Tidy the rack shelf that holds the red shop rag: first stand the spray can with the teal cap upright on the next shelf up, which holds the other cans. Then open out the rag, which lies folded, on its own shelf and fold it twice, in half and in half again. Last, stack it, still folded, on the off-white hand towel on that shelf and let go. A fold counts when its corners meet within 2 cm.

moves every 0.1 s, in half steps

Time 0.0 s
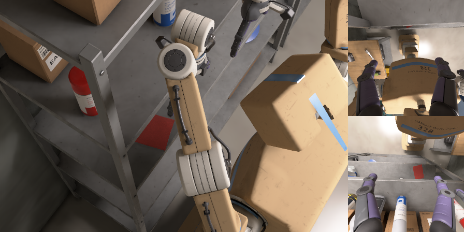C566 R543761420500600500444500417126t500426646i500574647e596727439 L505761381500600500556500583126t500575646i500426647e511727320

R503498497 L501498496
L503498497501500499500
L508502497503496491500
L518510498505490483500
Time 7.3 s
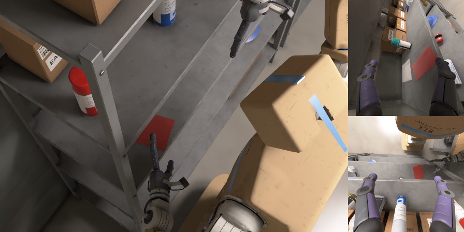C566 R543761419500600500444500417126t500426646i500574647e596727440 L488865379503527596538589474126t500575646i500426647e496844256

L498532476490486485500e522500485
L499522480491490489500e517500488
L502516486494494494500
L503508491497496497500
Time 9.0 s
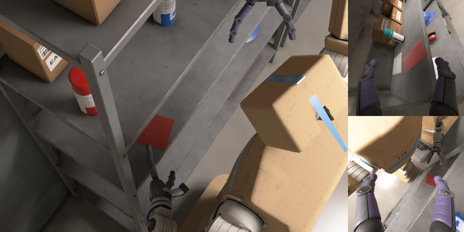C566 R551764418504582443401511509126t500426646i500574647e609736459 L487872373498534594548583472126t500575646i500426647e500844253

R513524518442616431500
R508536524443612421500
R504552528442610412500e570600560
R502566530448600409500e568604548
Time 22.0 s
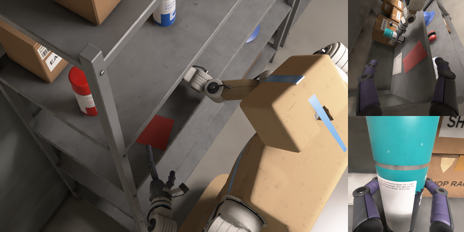C566 R472888486418501558558500582067t500446646i500530647e577860431 L487872373498533594548583472126t500575646i500426647e501844253

Ri500495500
Ri500495500
Ri500495500
Ri500495500
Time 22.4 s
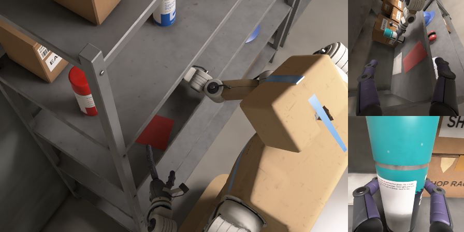C566 R472888486418501558558500582060t500446646i500523646e577860431 L487872373498533594548583472126t500575646i500426647e501844253

Ri500495500
Ri500495500
Ri500495500
Ri500495500
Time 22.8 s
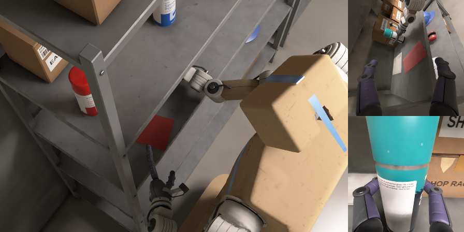C566 R472888486418501558558500582055t500446646i500518647e577860431 L487872373498533594548583472126t500575646i500426647e501844253

Ri500495500
Ri500495500
Ri500495500
Ri500495500
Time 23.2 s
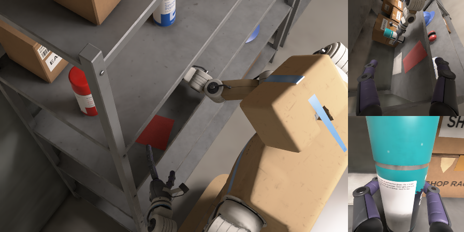C566 R472888486418501558558500582049t500446646i500512647e577860431 L487872373498533594548583472126t500575646i500426647e501844253

Ri500495500
Ri500495500
Rt500507500i500496498
Rt500513500i500491495
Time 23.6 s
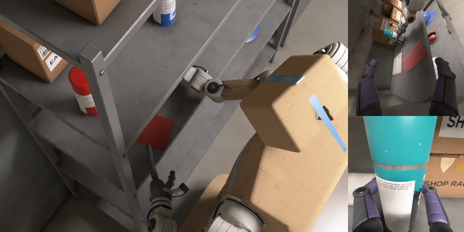C566 R472888486418501558558500582043t500447646i500508647e577860431 L487872374498533594548583472126t500575646i500426647e501844253

Rt500518499i500484491
Rt500516498i500483490
Ri500487493
Rt500513498i500485494
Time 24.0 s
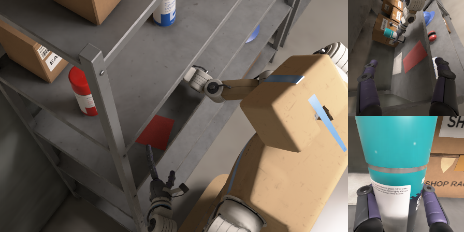C566 R472888486418501558558500582015t500464645i500496640e577860431 L487872373498533594548583472126t500575646i500426647e501844253

Rt500511499i500488497
Ri500487496
Rt500509499i500485493
Ri500483491
hold
Ri500484492
hold
R506486500
R508468497500500503500
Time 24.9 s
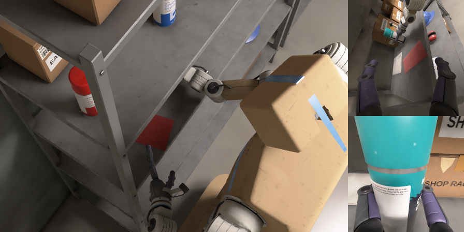C566 R472887486418501558558500582014t500466645i500497643e578860432 L487872373498533594548583472126t500575646i500426647e501844253

R519460488500492503500
R536472474501478501500e577514540
R550484462501466501500e596508553
R554490458500462500500
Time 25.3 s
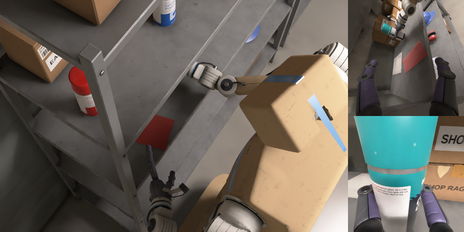C566 R478882480411500546546500589014t500466645i500497643e593863438 L487872373498533594548583472126t500575646i500426647e501844253

R554492455500460500500
R553492456500460500500
R553494456499462501500
R554494455499462501500
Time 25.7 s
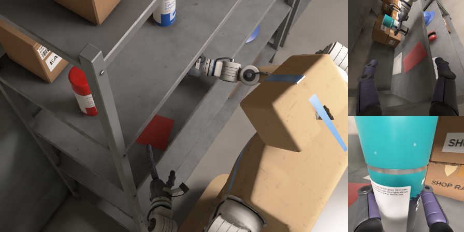C566 R489881469402500519519500598014t500466645i500497643e611860448 L487872374498534594548583472126t500575646i500426647e501844253

R554492455501460501500
R554490455501460501500i500484490
R555486456500460500500
R555480456500462500500
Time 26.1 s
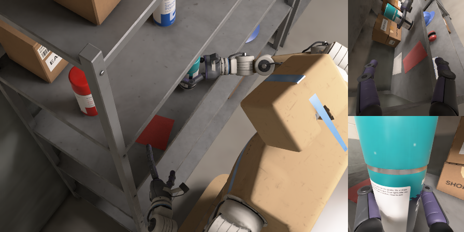C566 R501880459400500491491500600013t500466645i500496642e622853456 L487872374498534594548583472126t500575646i500426647e501844253

R557476455500462500500
R558474453500460500500e527454545
R558474453500460500500e520454543
R555474453500462500500e514458535
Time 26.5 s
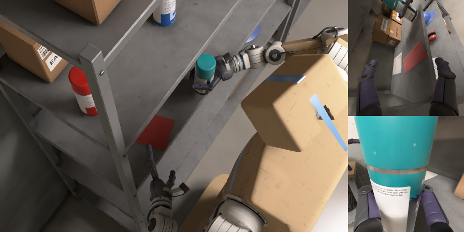C566 R512876449406500467467500594013t500466645i500496642e628844464 L487872374498533594548583472126t500575646i500426647e501844253

R557474452500460500500
R557472452500460500500
R555474453500462500500
R557474452500460500500
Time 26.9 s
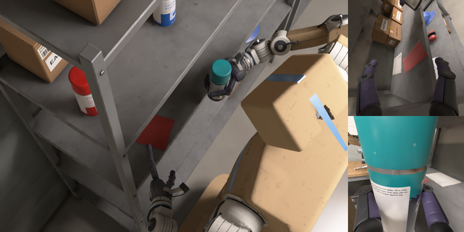C566 R526870437420500440440500580013t500466645i500496642e631836470 L487872374498534594548583472126t500575646i500426647e501844253

R544478462500468500500
R522488482500484500500
R506494497
hold
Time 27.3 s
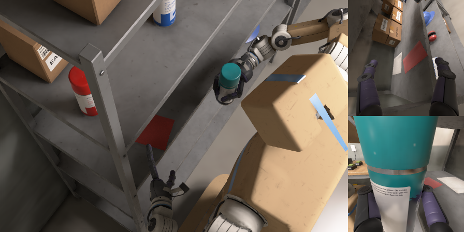C566 R532868432430500429429500570013t500466645i500496642e631833473 L487872374498534594548583472126t500575646i500426647e501844253

hold
hold
hold
R498496496
hold
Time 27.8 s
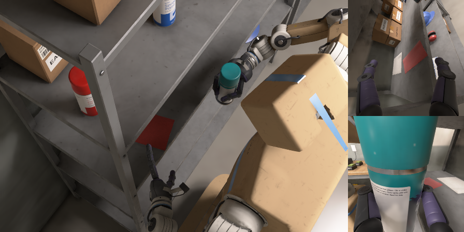C566 R531868432430500429429500570013t500466645i500496642e630833473 L487872374498534594548583472126t500575646i500426647e501844253

hold
hold
R503492497 L501494499
R503480497e503492494 L501480499e500486500
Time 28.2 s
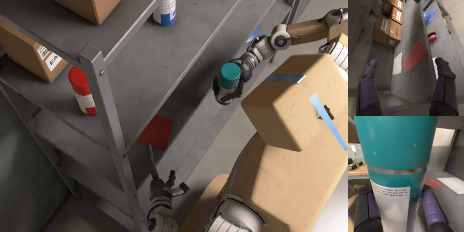C566 R531867431430500429429500570013t500466645i500496642e630833473 L487871374498534594548583472126t500575646i500426647e501844253

R501464499e503482489 L500464497e501468501
R501450499e503472489 L501452496e501458501
R500444497e504470490 L503446497e497458500
R500450497e503470491 L501452499e499462501
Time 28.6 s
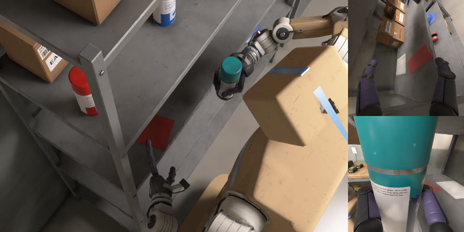C566 R531857431430500429429500570013t500466645i500496642e632828470 L487861374498534594548583472126t500575646i500426647e501836253

R501456499e500470492 L501458499e500462503
R501456499e498470490 L501458499e501460501
R501462499e497474489 L501462499e504462501
R501474499e494480489 L501474499e507470504
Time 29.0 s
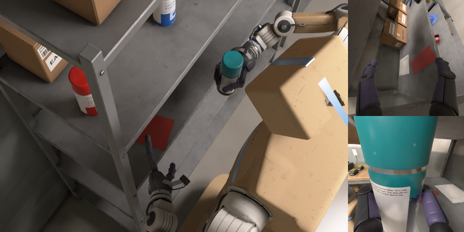C566 R531849432430500429429500570013t500466645i500496642e632822468 L487853374498534594548583472126t500575646i500426647e501827253

Re494494492
hold
hold
hold
hold
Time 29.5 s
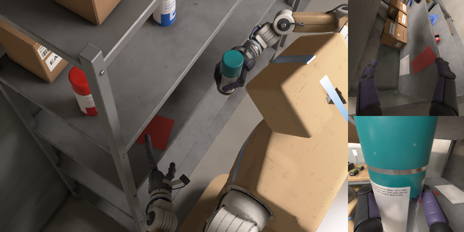C566 R531849431430500429429500570013t500466645i500496642e631821467 L487852374498534594548583472126t500575646i500426647e502825253

R503448497
R503402497
R503388497
R503388497
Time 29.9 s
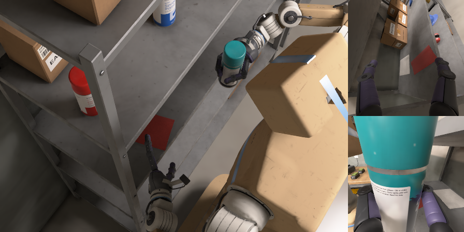C566 R531833431430500429429500570013t500466645i500496642e636816468 L487852374498534594548583472126t500575646i500426647e502825253

R500386497
R500388497500498500500
R501386499
R503386497
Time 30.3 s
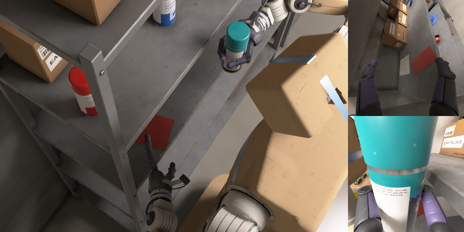C566 R531812431430501428428500570013t500466645i500496642e638808472 L487852374498534594548583472126t500575646i500426647e502825253

R503386497
R500388497
R491412495499502501500
R481436493499504501500e462506514
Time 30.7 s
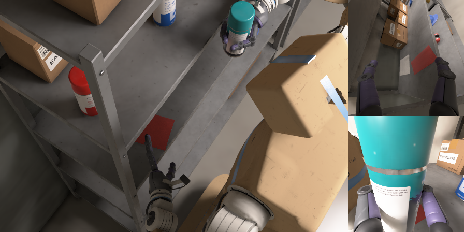C566 R531789431430501428428500570013t500466645i500496642e635803477 L487852374498534594548583472126t500575646i500426647e502825253

R470452491499504501500e421562499
R440472485500510500500e390572497
R413490478500516500500e390542500 L500498497
R402496473501518499500
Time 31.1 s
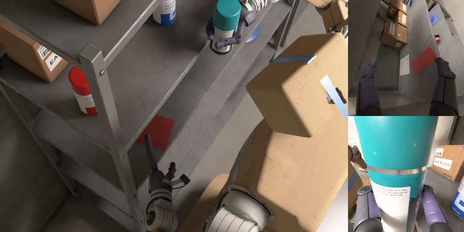C566 R518781429425499434434500575013t500466645i500496642e615814477 L487852374498534594548583472126t500575646i500426647e502825253

R402498473501518499500
R406500474501516499500
R410502476501516499500
R416502478501516499500
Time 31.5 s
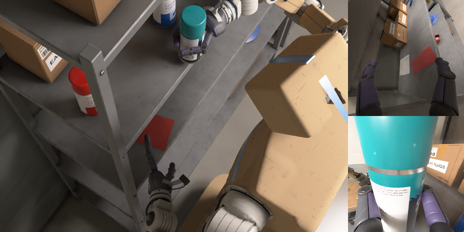C566 R496781423418500442442500582013t500466645i500496642e594816474 L487852374498534594548583472126t500575646i500426647e502825253

R419502481500516500500
R420502480500516500500
R426504479501514499500
R447514486501510499500
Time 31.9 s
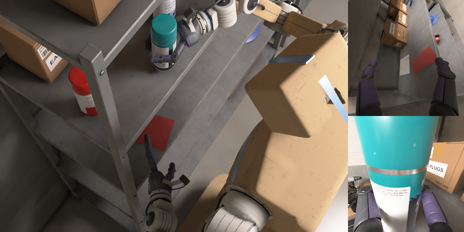C566 R478782419413500450450500587013t500466645i500496642e578818467 L487852374498534594548583472126t500575646i500426647e502825253

R470520494500508500500
R492514500
hold
hold
